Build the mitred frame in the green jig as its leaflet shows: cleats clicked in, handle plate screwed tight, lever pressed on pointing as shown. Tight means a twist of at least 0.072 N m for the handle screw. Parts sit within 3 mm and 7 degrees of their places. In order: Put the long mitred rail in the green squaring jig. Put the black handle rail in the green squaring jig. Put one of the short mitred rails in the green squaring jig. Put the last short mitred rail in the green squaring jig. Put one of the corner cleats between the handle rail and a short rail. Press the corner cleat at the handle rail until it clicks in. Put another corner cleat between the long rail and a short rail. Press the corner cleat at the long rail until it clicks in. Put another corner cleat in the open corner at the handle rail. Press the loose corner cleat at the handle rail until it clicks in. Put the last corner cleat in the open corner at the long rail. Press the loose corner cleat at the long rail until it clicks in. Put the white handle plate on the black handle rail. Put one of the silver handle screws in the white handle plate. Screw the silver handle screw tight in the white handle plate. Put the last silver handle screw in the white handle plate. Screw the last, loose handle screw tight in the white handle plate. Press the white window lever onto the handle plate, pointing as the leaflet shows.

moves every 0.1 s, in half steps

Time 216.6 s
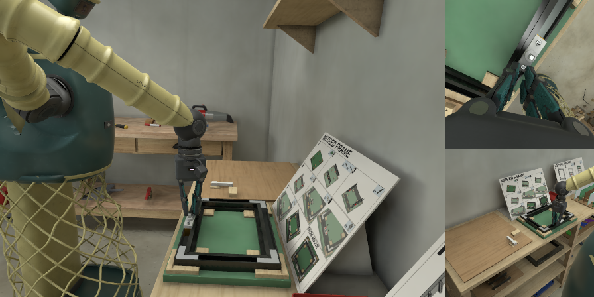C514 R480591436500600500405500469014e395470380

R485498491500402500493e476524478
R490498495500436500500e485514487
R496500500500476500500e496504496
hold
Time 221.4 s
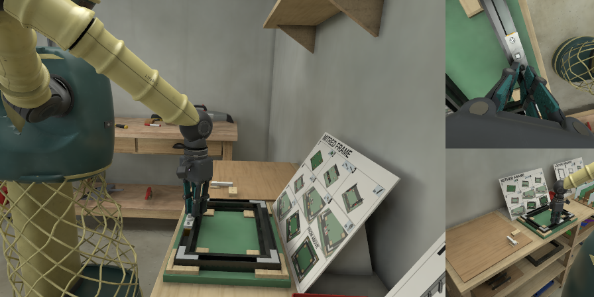C514 R484591436500600500418501557014e400463386

R483498508500394500500e480530474
R480500506500396500500e480528476
R480500502500396500500e476528474
R484498497498396500500e478528476
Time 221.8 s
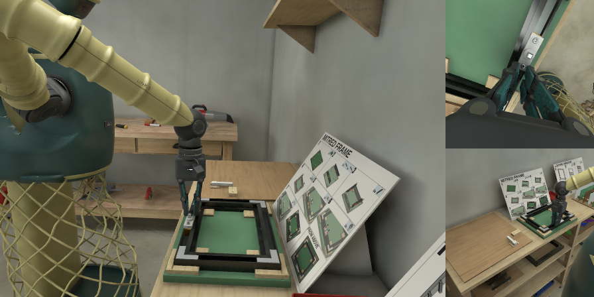C514 R480591436501600500402501480014e395469380

R483500493498398500500e478526478
R487502493500414502493e482522481
R494500497500452502500
hold
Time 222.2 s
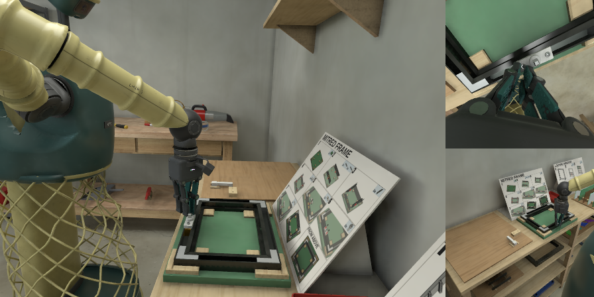C514 R478591435500600500430500428008e392474376

hold
R502498502500514498500
R507498507500550498497
R513498511500584500500e522480518
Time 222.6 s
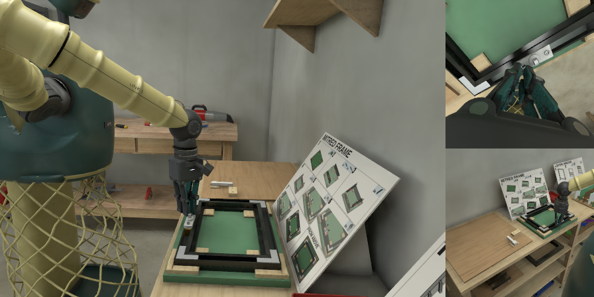C514 R478591435501600500420500440008e393472377

R517498511500600500500e522478520
R517498507500602500500e522476522
R518498502500604500500e522474524
R518498498500606498500e520472526
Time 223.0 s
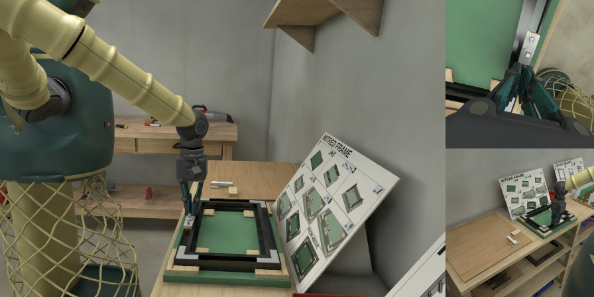C514 R482591437500600500401500515008e398467382

R518498494500604498500e516470525
R515498491500604498506e516470525
R509498493500572500500e512478519
R502498498500524500500e503492508
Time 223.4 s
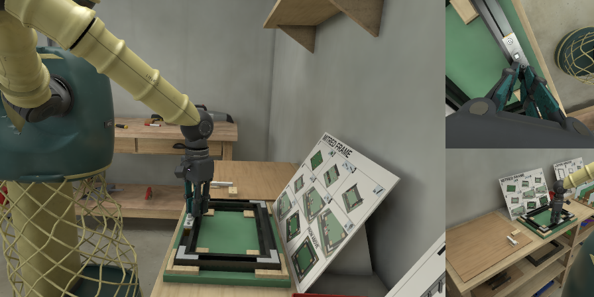C514 R485591435500600500434500575014e401462387

R494498504498466500500
R489500509498418500500e488524479
R485500509500398500500e481534469
R480500506500394500500e478530472
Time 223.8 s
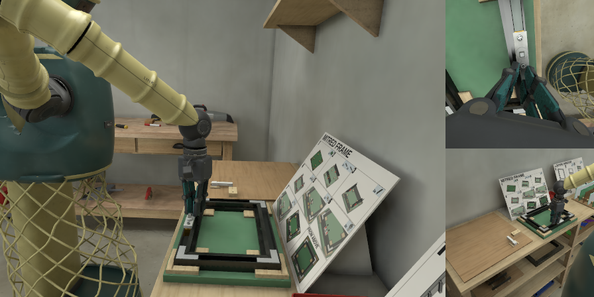C514 R483591436500600500406500535014e399465384

R480500502500396500500e478526476
R482500500500398500500e478528476
R484500497500396500500e478528476
R483502493498398500500e478526478
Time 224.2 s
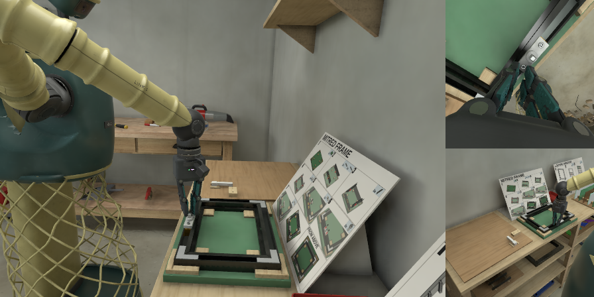C514 R479591436501600500409500458014e394471378

R487500493498420500493e483522483
R496500496500460500500
R500500500500490502500
hold
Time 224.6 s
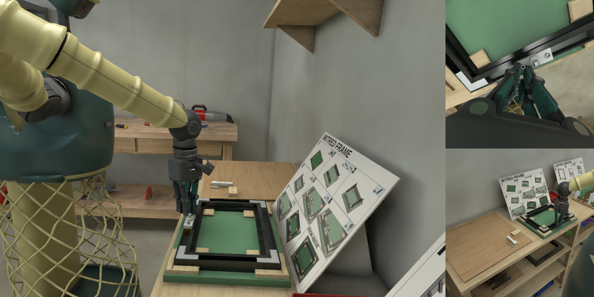C514 R478591435500600499431500428008e391474376

R502500504500520500500
R509500507500560498497
R513500511500590500500e522480518
R517500509500600500500e524480520
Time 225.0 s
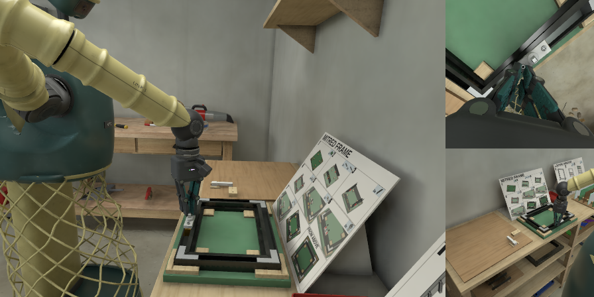C514 R479591436500600499413500451008e394471379

R518500504502604498500e522476522
R518500500502604498500e520474524
R518500498500604500500e518474523
R516500495500606500500e518474525
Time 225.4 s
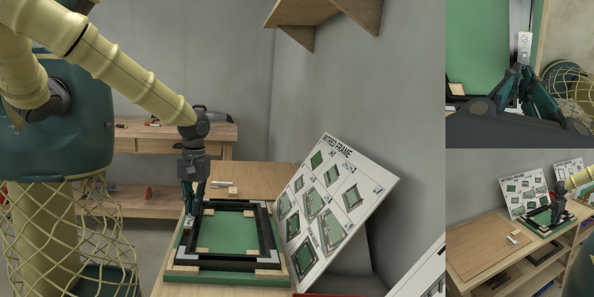C514 R483591436500600500407500537008e399466384

R513498491500602498506e514472523
R507498493500562498500e507482515
R502500498e503494506
R500500500500502500500
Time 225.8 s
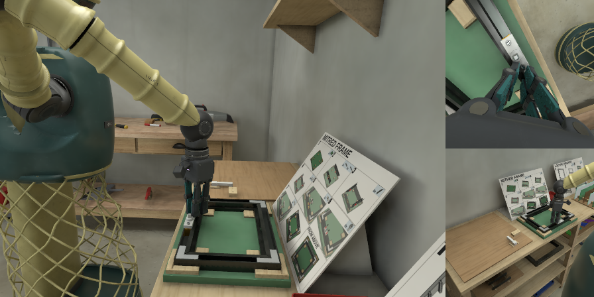C514 R485591435500600500435500576014e401462387

R498498502500492500500
R495498506498454500500e493514489
R489498511498412500500
R485500509500396500500e482528473
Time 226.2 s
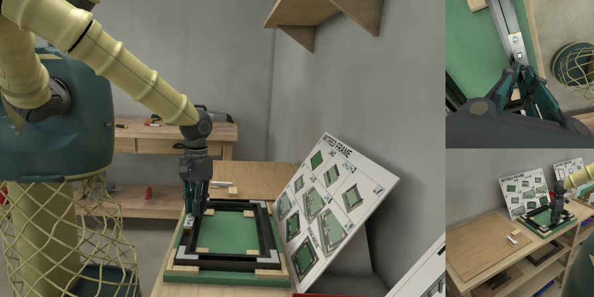C514 R484591436500600499413501549014e400464385

R482500506500396500500e480530472
R480502502500396500500e478530474
R482500500500396500500e478526478
R484498495500398500500e476526478
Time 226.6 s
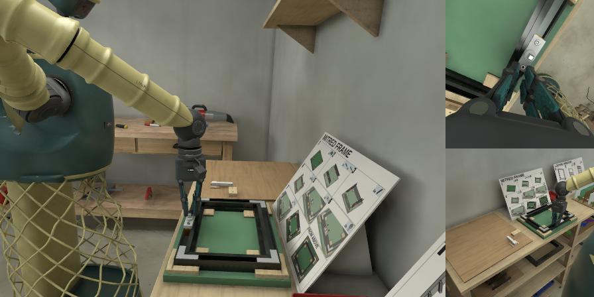C514 R480591436501600500404501473014e395470379

R485500493498400500493e478526478
R490500495500428500500e485520485
R496500498500468502500e496508494
hold
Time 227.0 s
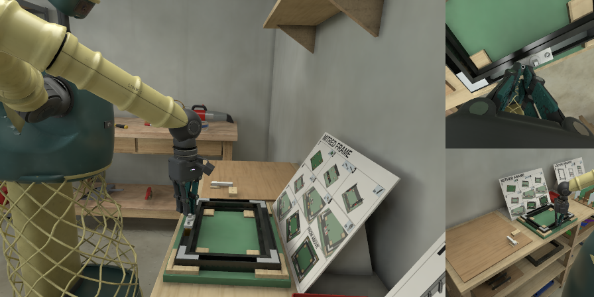C514 R478591435501600500430500428008e391474376

R500500502
R504500504500526500497
R509500509500568500500e517484515
R513500511500594498500e520480518
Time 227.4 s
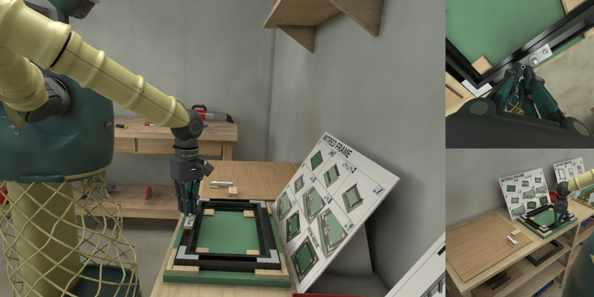C514 R479591436500600500415500447008e393472377

R517500509500602498500e522476522
R516500505500604500500e524474524
R518500500500604500500e522474524
R518500496500604498500e518474523
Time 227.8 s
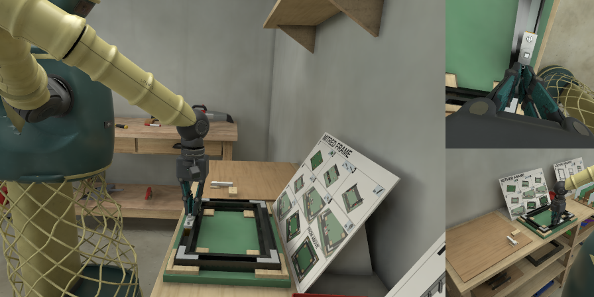C514 R482591436500600499401500513008e398467383

R517500492500606498500e516474523
R513500491500594498500e514476521
R507500493500554498500e507484513
hold
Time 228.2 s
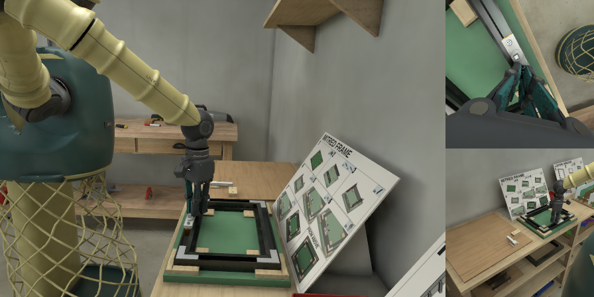C514 R485591435500600500435500576008e401462387

hold
R500500502500498500506
hold
hold
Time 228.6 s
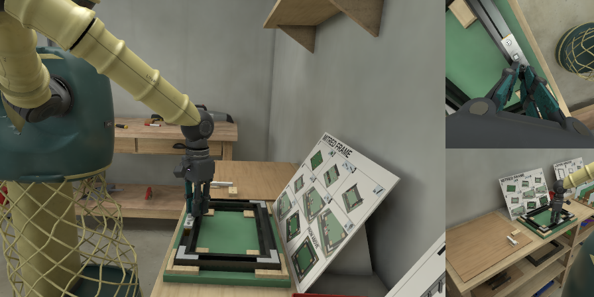C514 R485591435500600500436500576014e401462387

R494500504500466500500
R487498509500422500500e486520481
R483498509498400500500e482528473
R482498506498394500500e480530474
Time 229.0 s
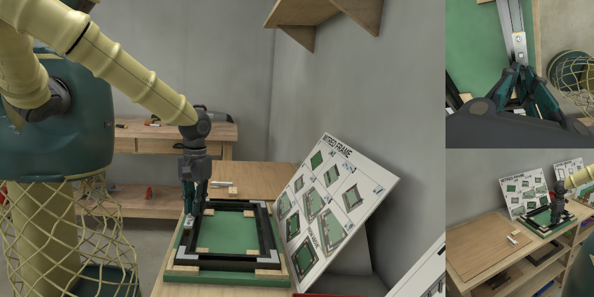C514 R483591436500600499407501537014e399466383

R482500504500396500500e478528476
R482500502500396500500e476526476
R482500498500398502500e478528476
R485500493500400502500e478524478
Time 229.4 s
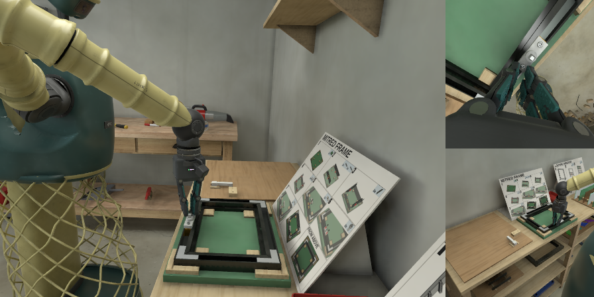C514 R480591436501600499405500468014e394472378

R489502493500416500493e483520483
R494502497500456500500
R498500500500488500500
hold
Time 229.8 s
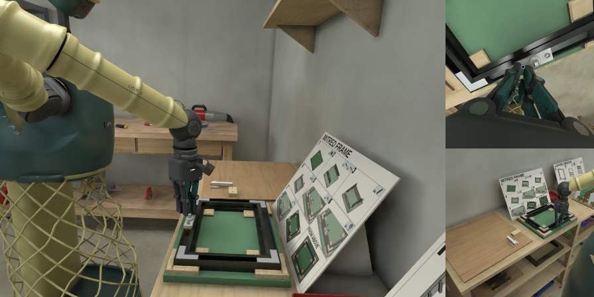C514 R478591435500600500431500428008e391475376

R502500504500516500500
R507500509500556500497
R513500511500588500500e522480518
R517500511500600500500e524480520
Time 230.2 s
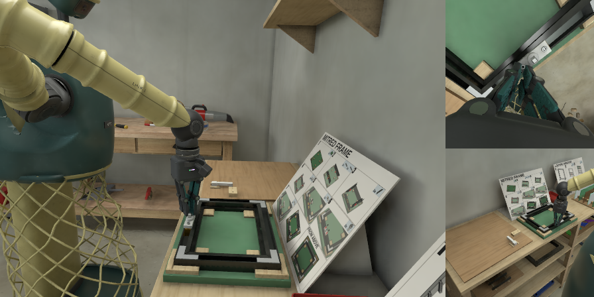C514 R479591436500600499409500459008e394472378

R517500507500602500500e522476522
R518498502500604498500e520476522
R518498498500606498500e518474523
R516498495500606498500e516472523
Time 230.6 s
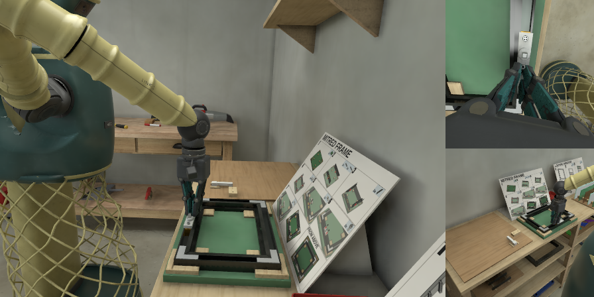C514 R483591436500600499407500536007e399466383

R513498491500602498506e514474523
R507498493500566500500
hold
R500500500500504498500
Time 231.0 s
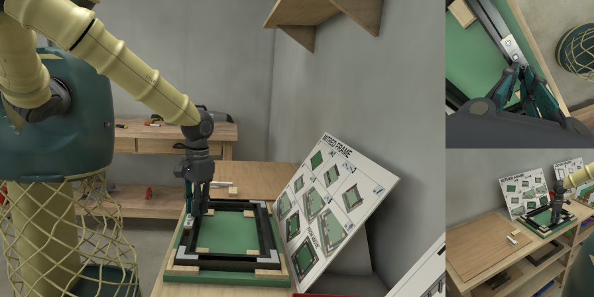C514 R485591435500600500436500577014e401463386

R500500502500494498500
R494498504500458500500
R489498509500416500500e488524481
R485500509500396500500e484530475
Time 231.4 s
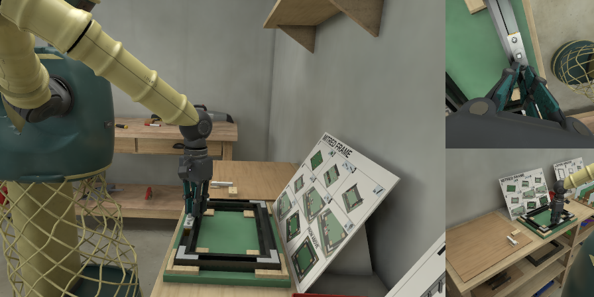C514 R484591436500600500414500552014e399465384

R482500506498396500500e482528475
R480500504498398500500e480528476
R482498502500396500500e478524478
R484500495500396502500e478524478
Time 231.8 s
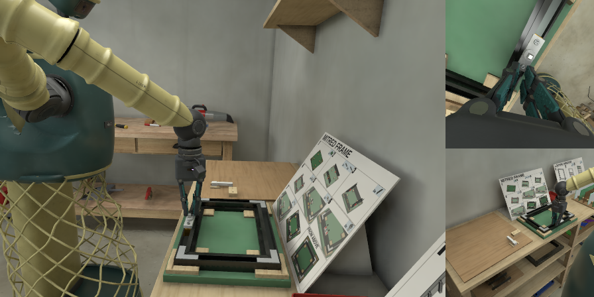C514 R480591436501600500403500474014e395471379

R485500491500400502500e478526478
R489502493500424500493e483520483
R494502499500464500500e491510493
R498500502
